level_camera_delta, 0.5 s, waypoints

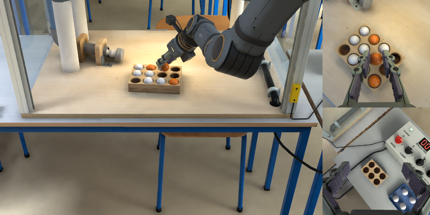R 714 530 1158, -46 83 32, 66 7 75, 106. L 13 682 1212, -43 74 52, 77 0 64, 27. Camera 769, 0 58 81, 100 0 0

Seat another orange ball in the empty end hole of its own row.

R501500500500500500500 L533499497499499499494
